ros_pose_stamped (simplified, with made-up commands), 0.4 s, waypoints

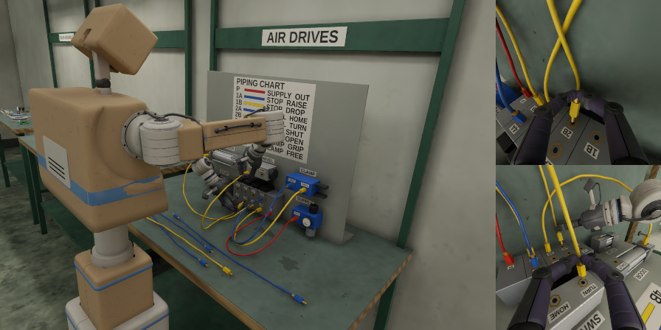R 535 -51 198, 17 57 -81, 3 81 58, 1, tips 0 -8 147, 0 10 148. L 538 -1 20, 34 -54 -77, 8 83 -55, 0, tips 0 4 146, 0 -7 147. Base. Camera -340 -881 631, 70 65 -31, 69 -72 6
right_pose: {position: {x: 0.5348, y: -0.0508, z: 0.1985}, orientation: {x: 0.042, y: 0.949, z: 0.302, w: 0.078}}
right_gripper: {position: 0.0009}
right_thumb: {thumb_x: 0.0000, thumb_y: -0.0078, thumb_z: 0.1475}
right_index: {index_x: 0.0000, index_y: 0.0096, index_z: 0.1476}
left_pose: {position: {x: 0.5380, y: -0.0007, z: 0.0198}, orientation: {x: -0.011, y: 0.941, z: -0.288, w: 0.177}}
left_gripper: {position: 0.0000}
left_thumb: {thumb_x: 0.0000, thumb_y: 0.0043, thumb_z: 0.1459}
left_index: {index_x: 0.0000, index_y: -0.0073, index_z: 0.1472}
base: {forward: 0.0000, left: 0.0000, turn_left: 0.000}

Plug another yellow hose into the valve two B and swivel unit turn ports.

right_pose: {position: {x: 0.5396, y: -0.0530, z: 0.2001}, orientation: {x: 0.042, y: 0.949, z: 0.302, w: 0.078}}
right_gripper: {position: 0.0000}
right_thumb: {thumb_x: 0.0000, thumb_y: 0.0233, thumb_z: 0.1278}
right_index: {index_x: 0.0000, index_y: -0.0321, index_z: 0.1179}
left_pose: {position: {x: 0.5436, y: -0.0023, z: 0.0200}, orientation: {x: -0.011, y: 0.941, z: -0.288, w: 0.178}}
left_thumb: {thumb_x: 0.0000, thumb_y: -0.0081, thumb_z: 0.1397}
left_index: {index_x: 0.0000, index_y: 0.0128, index_z: 0.1370}
base: {forward: 0.0000, left: -0.0002, turn_left: 0.000}
